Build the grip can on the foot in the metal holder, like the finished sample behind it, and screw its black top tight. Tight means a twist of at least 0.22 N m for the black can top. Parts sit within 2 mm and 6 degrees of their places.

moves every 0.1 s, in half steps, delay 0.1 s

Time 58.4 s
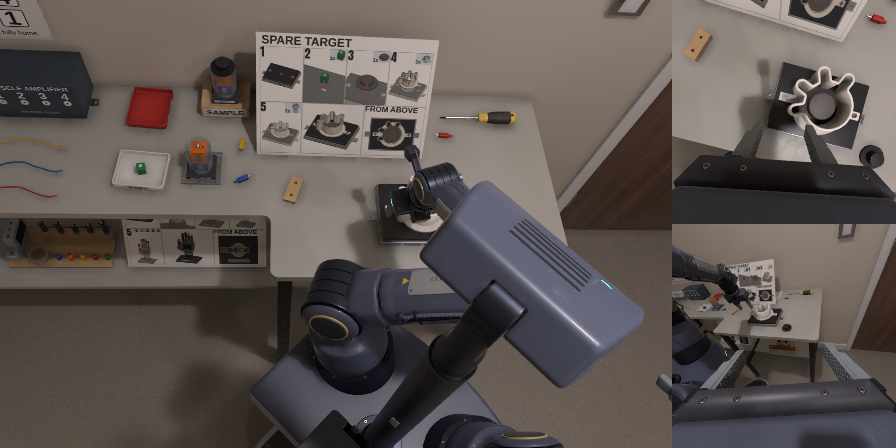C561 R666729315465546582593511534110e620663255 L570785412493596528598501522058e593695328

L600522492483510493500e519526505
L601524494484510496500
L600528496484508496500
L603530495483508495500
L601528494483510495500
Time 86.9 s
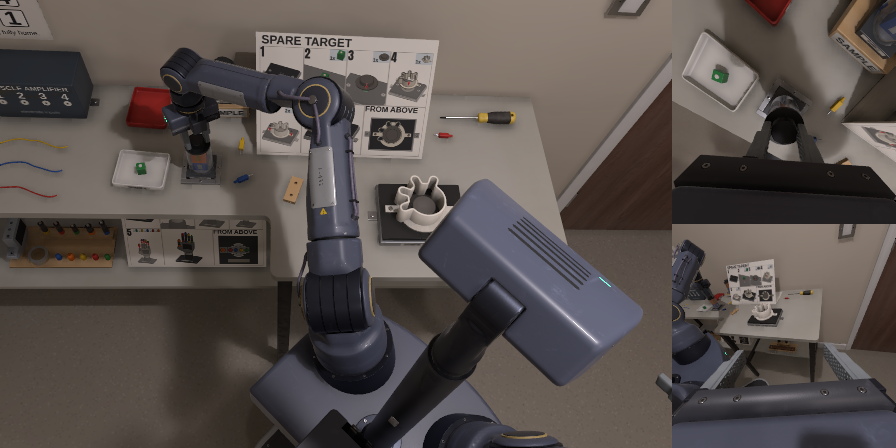C561 R666729315465546582593510534110e620663255 L447788453500600500594500535035e514710420

L498500499500606500500
L498500499500606500500
L498500499500606500500
L498500499500610500500
L498500499501608498500
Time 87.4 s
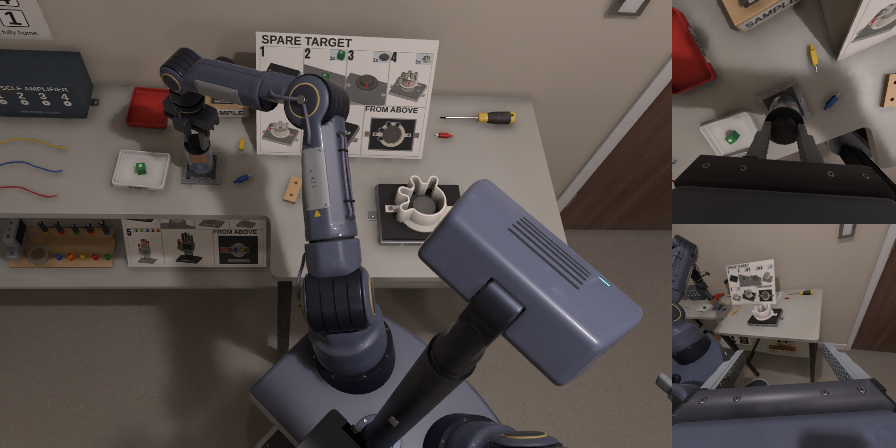C561 R666729315465546582593510534110e620663255 L446788452500600499572500430035e511704417

L498502499501606498500e487490490
L501502498500608500500
L501502498500610500500
L500500500501608498500
L501500498501600498500
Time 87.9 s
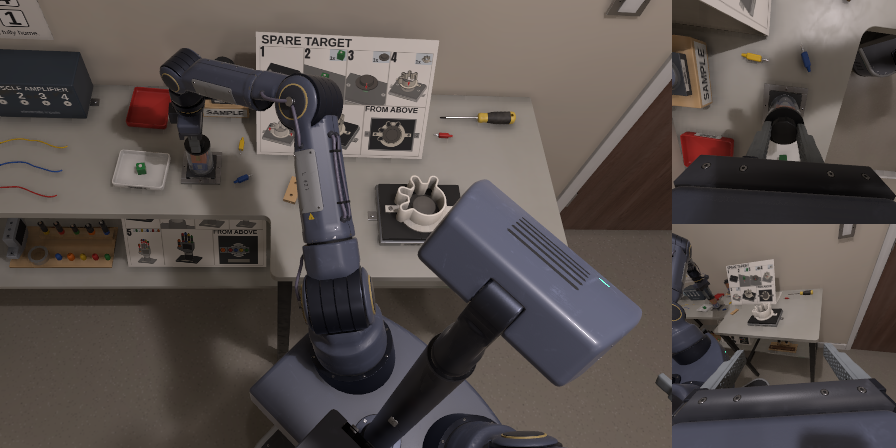C561 R666729315465546582593510534110e620663255 L446788453500600500488500401035e507700413

L501500498500562500500
L499500497500522500500
hold
hold
L501500498500500500514
L501500498500500500511
